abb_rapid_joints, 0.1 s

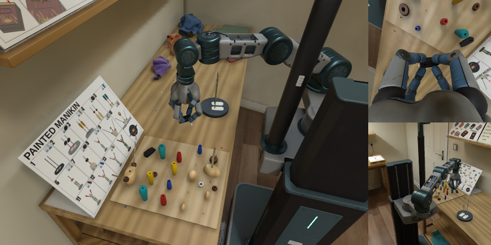R joints -5 -111 59 37 -1 84 42, -14 492 155, 0 0 -100, 25 97 0, 26, tips 0 -24 157, 21 0 156, 0 21 156, -27 0 157. Torso joints 598. Base. Camera -670 307 758, 70 20 -68, 28 -96 0
MoveAbsJ [-5.0,-111.4,59.4,36.8,-1.1,83.6,42.1], vmax, fine, tool0;
g_MoveTo 25.6;
Set_thumb [0.0,-24.0,157.0];
Set_index [20.9,0.0,155.8];
Set_middle [0.0,20.6,155.8];
Set_ring [-26.6,0.0,157.0];
Set_torso [597.7];
Set_base [0.0,0.0,0.0];

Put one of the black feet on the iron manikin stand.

MoveAbsJ [-4.7,-110.8,56.0,39.3,0.5,84.6,30.3], vmax, fine, tool0;
g_MoveTo 10.8;
Set_thumb [0.0,-16.6,154.0];
Set_index [17.5,-2.0,154.6];
Set_middle [-1.0,15.6,153.8];
Set_ring [-14.2,-2.0,152.0];
Set_torso [590.9];
